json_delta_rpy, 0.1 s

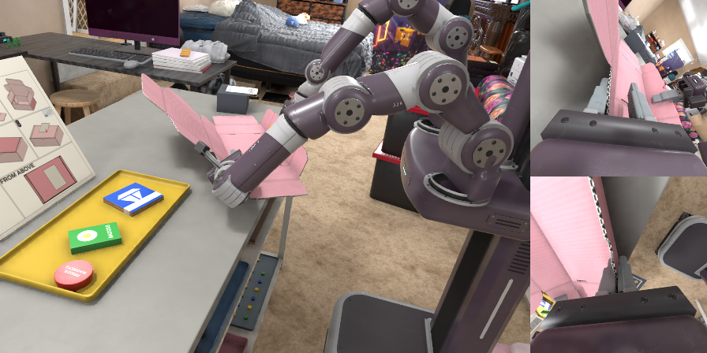R 473 -48 834, 24 15 -96, -81 -51 -28, 7. L 587 132 839, 38 -90 -21, -69 -42 59, 36. Base. Camera 287 980 1283, 20 -86 -47, -96 -27 10

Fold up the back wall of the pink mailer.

{"right": {"position": {"x": 0.6, "y": -0.2, "z": -0.6}, "grip": 0.00}, "left": {"position": {"x": -2.1, "y": 6.8, "z": 1.5}}}
